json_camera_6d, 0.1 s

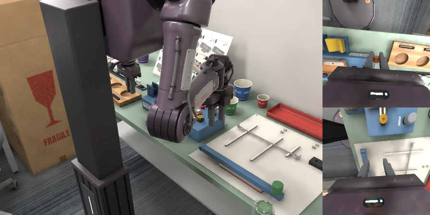R 194 43 1157, 6 85 52, 77 -37 52, 40. L -130 -76 1425, 6 85 52, -64 -37 68, 17. Base. Camera 779, -6 -85 -52
{"right": {"position": [0.194, 0.043, 1.157], "rotation": [-0.634, -0.370, 0.679, 0.771, -0.367, 0.520], "gripper": 0.040}, "left": {"position": [-0.130, -0.076, 1.425], "rotation": [-0.770, 0.367, -0.522, -0.636, -0.368, 0.678], "gripper": 0.017}, "base": [0.000, 0.000, 0.000]}

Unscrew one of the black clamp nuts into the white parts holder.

{"right": {"position": [0.171, 0.024, 1.181], "rotation": [-0.634, -0.369, 0.680, 0.771, -0.366, 0.521], "gripper": 0.043}, "left": {"position": [-0.130, -0.076, 1.425], "rotation": [-0.770, 0.368, -0.522, -0.636, -0.369, 0.678], "gripper": 0.000}, "base": [0.000, 0.000, 0.000]}
